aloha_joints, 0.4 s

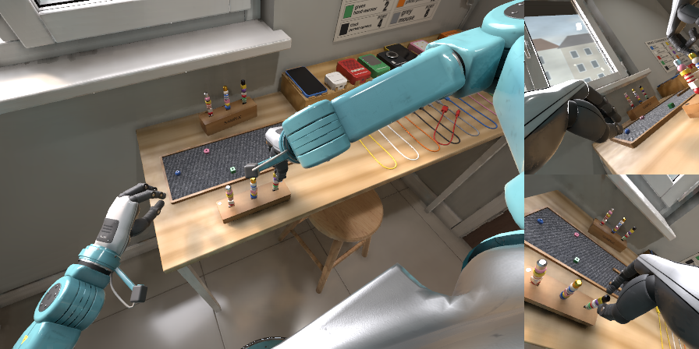R joints 102 56 -110 139 40 -87 108, 438 -225 102, -1 0 -100, 95 -30 -1, 12, tips 15 28 124, 15 66 125, 6 44 72. L joints 23 29 -43 102 -29 1 69, 519 22 55, 50 -64 -59, -54 30 -79, 2, tips 15 -38 124, 21 -55 125, 4 -56 125. Torso joints 227. Base. Camera 166 -36 522, 52 -29 -80, -49 -87 0
[0.395, 0.505, -0.754, 1.778, -0.512, 0.011, 1.210, 0.03, 0.015, -0.038, 0.124, 0.021, -0.055, 0.125, 0.004, -0.056, 0.125, 1.778, 0.972, -1.918, 2.425, 0.691, -1.516, 1.878, 0.12, 0.015, 0.028, 0.124, 0.015, 0.066, 0.125, 0.006, 0.044, 0.072, 0.227, 0.000, 0.000, 0.000]

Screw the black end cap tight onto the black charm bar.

[0.395, 0.505, -0.755, 1.778, -0.512, 0.010, 1.210, 0.02, 0.015, -0.038, 0.124, 0.021, -0.056, 0.125, 0.004, -0.056, 0.125, 1.800, 1.093, -1.943, 2.426, 0.654, -1.265, 1.563, 0.13, 0.015, 0.028, 0.124, 0.015, 0.066, 0.125, 0.006, 0.044, 0.074, 0.227, 0.000, 0.000, 0.000]
